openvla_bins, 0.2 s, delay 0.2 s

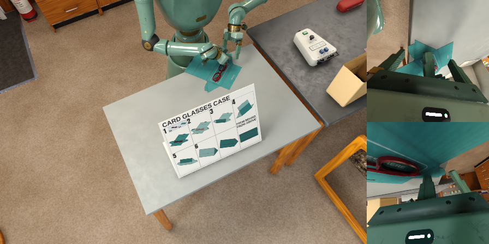R 250 -351 1516, 66 -1 75, -50 -75 43, 0. L 252 -370 1505, -7 86 50, 44 48 -76, 110. Base. Camera 1201, -6 -47 -88

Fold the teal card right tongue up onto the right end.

128 129 130 128 128 128 5 129 130 129 128 128 128 255 128 128 128
